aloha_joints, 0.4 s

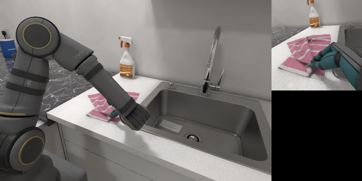R joints -11 25 -60 129 82 86 -79, 382 -62 935, -1 79 -62, 100 2 0, 0, tips 11 35 105, 18 43 106, 3 43 106. Torso joints 498. Camera -71 -386 1313, 81 40 -43, 45 -89 2
[-0.191, 0.432, -1.046, 2.251, 1.437, 1.496, -1.373, 0.00, 0.011, 0.035, 0.105, 0.018, 0.043, 0.106, 0.003, 0.043, 0.106, 0.498]

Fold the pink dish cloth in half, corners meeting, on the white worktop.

[-0.191, 0.431, -1.046, 2.251, 1.437, 1.495, -1.372, 0.48, 0.013, 0.011, 0.104, 0.017, 0.066, 0.105, 0.003, 0.062, 0.105, 0.498]
